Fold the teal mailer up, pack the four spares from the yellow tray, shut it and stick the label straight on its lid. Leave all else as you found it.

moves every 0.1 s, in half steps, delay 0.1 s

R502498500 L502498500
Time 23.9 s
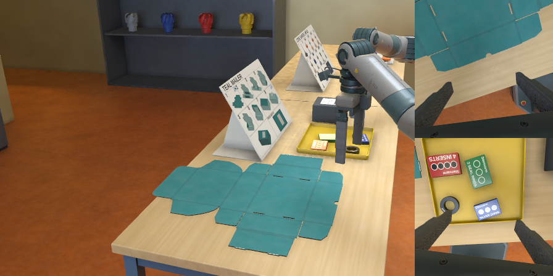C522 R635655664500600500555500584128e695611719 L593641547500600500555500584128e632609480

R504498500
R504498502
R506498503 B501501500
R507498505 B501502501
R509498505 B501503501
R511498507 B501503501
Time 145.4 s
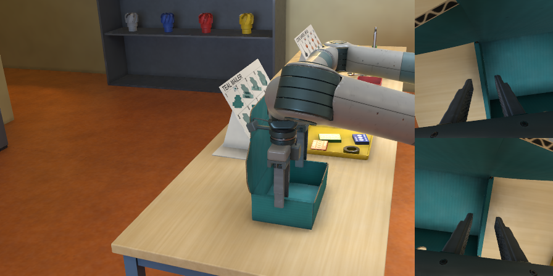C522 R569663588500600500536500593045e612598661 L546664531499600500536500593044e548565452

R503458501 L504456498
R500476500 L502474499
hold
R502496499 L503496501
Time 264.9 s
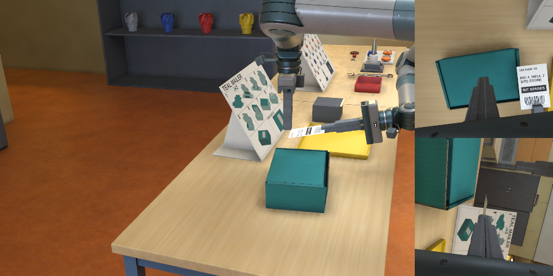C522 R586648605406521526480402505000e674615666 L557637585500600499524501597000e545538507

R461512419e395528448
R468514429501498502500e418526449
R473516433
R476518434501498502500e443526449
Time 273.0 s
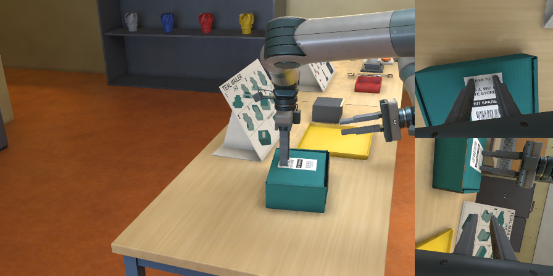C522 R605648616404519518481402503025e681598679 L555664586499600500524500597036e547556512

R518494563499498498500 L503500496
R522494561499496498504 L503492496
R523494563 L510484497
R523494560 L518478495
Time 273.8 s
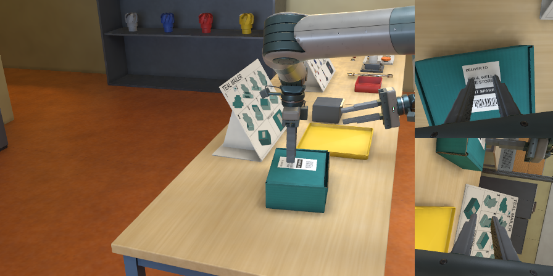C522 R611647635403521515479402503029e697579687 L563661585499600500524501597036e546554512

L522514490
L512518493
R501496497500500500497 L506520494
R503498496 L503518496
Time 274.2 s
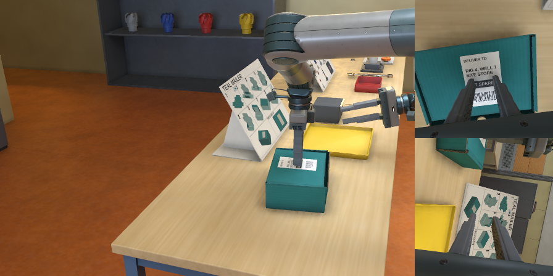C522 R611647635403521515479402503030e698579687 L566664584500600499524501597036e546555512

L501510497
L501512497
hold
hold
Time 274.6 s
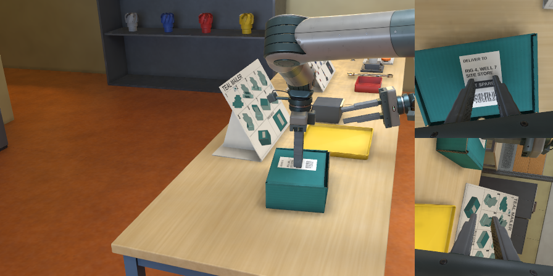C522 R611647635403521515479402503030e698579687 L566665584499600500524500597036e546556512

hold
L501510497
L501502497
L503492496
L509482495
L517474493
L535474490
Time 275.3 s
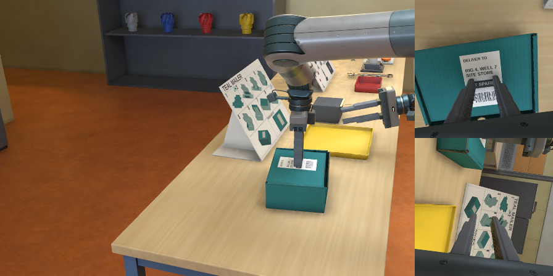C522 R611647635403521515479402504030e698579687 L566663583500600499524501597036e546554512

L554484487e503486510
L552496488
L540506490
L523516492
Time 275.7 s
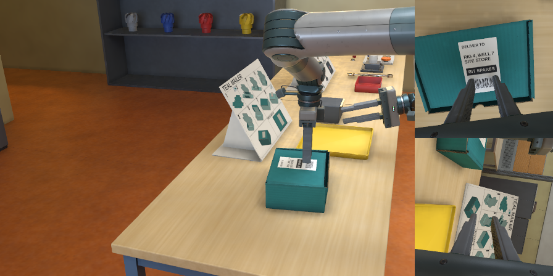C522 R611647635403521515479402503030e698579687 L574661582499600500524501597036e547552513

L515524494
L507524496
L504518498
L501512497
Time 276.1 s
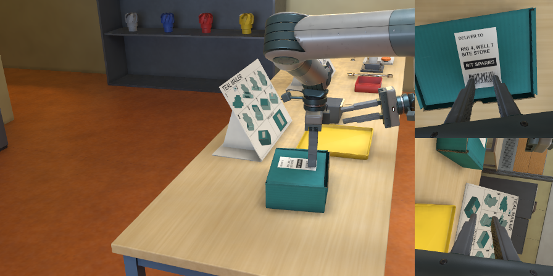C522 R611647635403521515479402503030e698579687 L576665581500600499524501597036e547555514

hold
hold
hold
hold
hold
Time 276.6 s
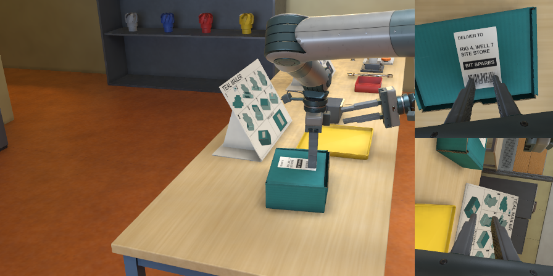C522 R611647635403521515479402503030e698579687 L576665581499600500524500597036e547555514

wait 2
R499498498501500502506 L501492497
R499498498501500502518 L499472498499500498509
L492446493
R504496498500500500512 L482424487500500500531
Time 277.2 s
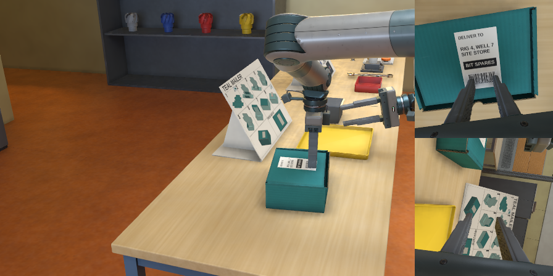C522 R611647635403521515480402503048e698580687 L576663581500600499524501597045e546553513

L470414478e485438465
R503498496500500500512e501496502 L460412476500500500524
L452412474
R501500497500500500512 L450414470500500500523e489442449
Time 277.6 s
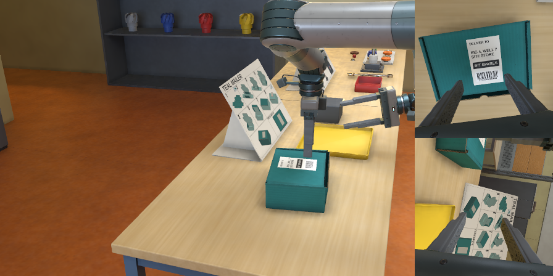C522 R611646635403521515480402503072e698580687 L570648578500600500524500597093e544543506

L447412469
R502498499500500500506 L450418470500500500512
R503498496 L456432474
L465448478
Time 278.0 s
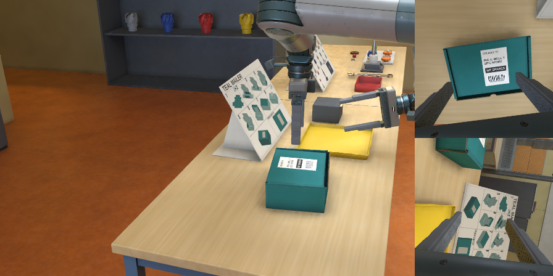C522 R611646635403521515480402504090e698580687 L561634574500600500524500597128e542533496

L478470485
L489484492
hold
hold
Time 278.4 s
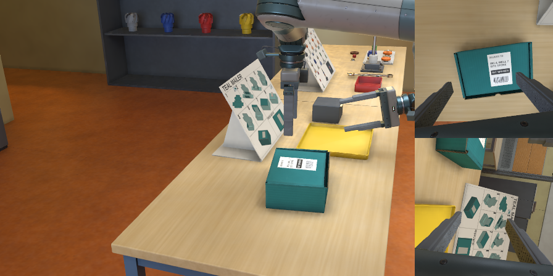C522 R611647635403521515480402504090e698580687 L557629572500600500524500597128e542531494

hold
R501498497
hold
hold
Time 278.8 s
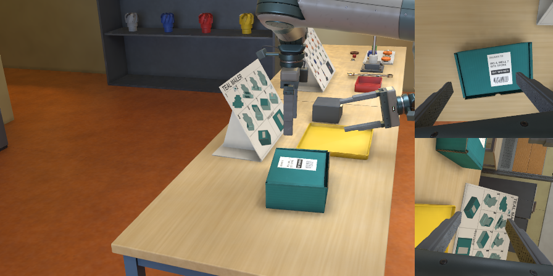C522 R611647635403521515480402504090e698580687 L557629572500600500524500597128e542531494

hold
hold
hold
hold
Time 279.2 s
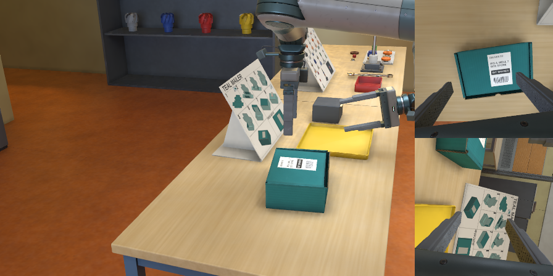C522 R611647635403521515480402504090e698580687 L557629572500600500524501597128e542531494

done
